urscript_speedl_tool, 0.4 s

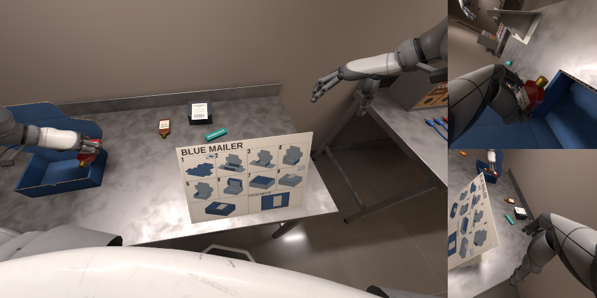R 317 326 383, 0 100 0, -82 0 57, 104, tips 9 -10 133, 25 113 135, 6 113 135, -11 113 131. L -523 552 391, -1 91 41, -100 0 -4, 50, tips 13 -18 134, 26 -84 135, 7 -84 135, -11 -46 61. Base. Camera 676, 0 81 58, 100 0 0

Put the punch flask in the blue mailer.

speedl(in_tool([0.000, 0.001, 0.000, 0.00, 0.00, 0.00]), a=5) # right
rq_move(0) # right
set_thumb([0.000, 0.000, 0.000]) # right
set_index([0.000, 0.000, 0.000]) # right
set_middle([0.000, 0.000, 0.000]) # right
set_ring([0.000, 0.000, 0.000]) # right
speedl(in_tool([0.019, 0.194, -0.005, -0.20, 0.01, -0.43]), a=5) # left
rq_move(169) # left
set_thumb([0.000, 0.000, 0.000]) # left
set_index([0.000, 0.000, 0.000]) # left
set_middle([0.000, 0.000, 0.000]) # left
set_ring([0.000, 0.000, 0.000]) # left
set_base([0.000, 0.000, 0.000])
